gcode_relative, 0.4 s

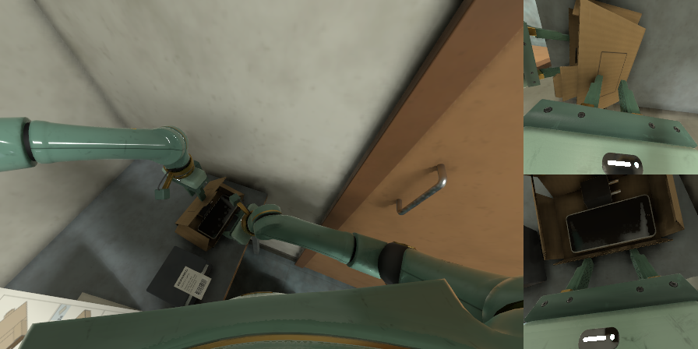R 366 67 819, 34 51 -79, 84 -55 0, 66. L 430 165 923, -3 -4 -100, 55 84 -5, 30. Base. Head -5 54. Camera 118 -6 1432, 59 -5 -81, -9 -100 0

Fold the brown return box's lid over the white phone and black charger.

T1 G91 G1 X-0.7 Y0.4 Z-0.1 A2.2 B-1.3 C0.0 S66.2
T2 G91 G1 X4.3 Y8.6 Z-38.2 A-4.2 B2.9 C-0.1 S73.6
